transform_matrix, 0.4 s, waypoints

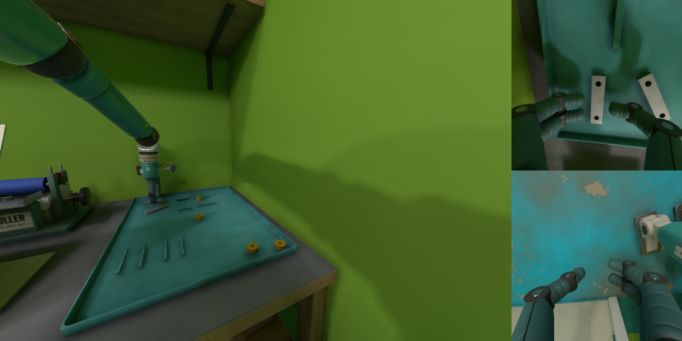R -83 -336 347, 0 0 -100, 34 94 0, 33, tips 0 -26 146, 12 24 147, -12 24 147. L 319 760 816, 2 7 -100, -30 -95 -7, 30, tips 0 24 130, 12 -23 130, -12 -23 131. Base. Head 46 11. Camera 170 67 1045, 68 70 -19, 72 -70 0
right matrix: -0.940 0.342 0.001 -0.083 0.342 0.940 0.000 -0.336 -0.001 0.000 -1.000 0.347; gripper: 0.033; thumb: 0.000 -0.026 0.146; index: 0.012 0.024 0.147; middle: -0.012 0.024 0.147
left matrix: 0.955 -0.296 0.019 0.319 -0.296 -0.953 0.068 0.760 -0.002 -0.071 -0.998 0.816; gripper: 0.030; thumb: 0.000 0.024 0.130; index: 0.012 -0.023 0.130; middle: -0.012 -0.023 0.131
base: 0.000 0.000 0.000
head: 0.801 0.192

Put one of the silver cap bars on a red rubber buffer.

left matrix: 0.955 -0.296 0.020 0.320 -0.296 -0.953 0.070 0.760 -0.002 -0.073 -0.997 0.802; gripper: 0.029; index: 0.012 -0.022 0.130
head: 0.801 0.191
